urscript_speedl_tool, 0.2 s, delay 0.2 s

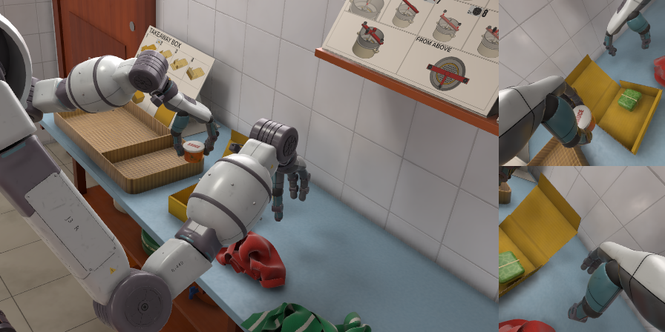R 160 766 1153, 12 99 -7, 47 1 88, 90, tips 21 3 153, 30 113 154, 6 113 154. L -92 732 1336, 1 100 0, -95 1 -32, 47, tips 22 -22 153, 30 -91 155, 6 -89 155. Base. Camera 893, 4 50 86, 100 -8 0

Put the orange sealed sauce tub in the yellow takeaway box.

speedl(in_tool([0.000, 0.000, 0.000, 0.00, 0.00, 0.00]), a=5) # right
rq_move(62) # right
set_thumb([0.000, 0.000, 0.000]) # right
set_index([0.000, 0.000, 0.000]) # right
set_middle([0.000, 0.000, 0.000]) # right
speedl(in_tool([0.096, -0.010, 0.126, 0.02, 0.00, -0.09]), a=5) # left
rq_move(186) # left
set_thumb([0.000, 0.000, 0.000]) # left
set_index([0.000, 0.000, 0.000]) # left
set_middle([0.000, 0.000, 0.000]) # left
set_base([0.000, 0.000, 0.00])
